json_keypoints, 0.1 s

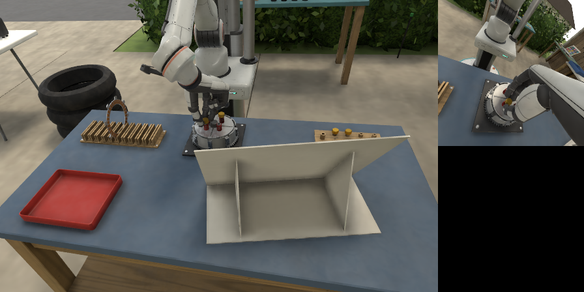R 551 84 108, -1 -3 -100, -94 33 0, 20, tips 22 46 176, 34 87 178, 9 87 178, -14 57 94, -30 55 85. Base. Camera 1305 315 636, -75 -19 -64, -19 98 -7
{"arm": {"points": [553.1, 87.9, 228.3, 570.2, 77.5, 108.3, 532.5, 90.7, 108.4], "thumb": [22.0, 45.9, 176.1], "index": [34.0, 87.5, 177.6], "middle": [8.9, 86.8, 177.7], "ring": [-13.8, 56.9, 93.8], "little": [-30.5, 55.4, 84.7]}, "base": [0.0, 0.0, 0.000]}

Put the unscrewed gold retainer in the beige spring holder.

{"arm": {"points": [552.8, 85.3, 226.6, 569.0, 75.0, 106.4, 533.8, 94.0, 106.7], "thumb": [21.9, 45.9, 176.1], "little": [-30.3, 55.4, 84.8]}}
